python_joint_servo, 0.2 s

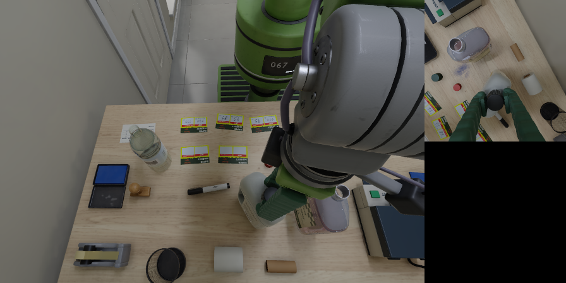R joints 11 37 77 0 66 101, 707 -126 262, 0 0 -100, 93 -38 0, 34. Torso joints 105. Camera 787 -214 681, -43 -6 -90, -2 100 -6
arm.servo_j([0.194, 0.648, 1.336, -0.003, 1.159, 1.766])
arm.gripper.move(0.034)
torso.move(0.105)

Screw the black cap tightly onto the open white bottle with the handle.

arm.servo_j([0.194, 0.654, 1.341, -0.003, 1.149, 2.250])
arm.gripper.move(0.000)
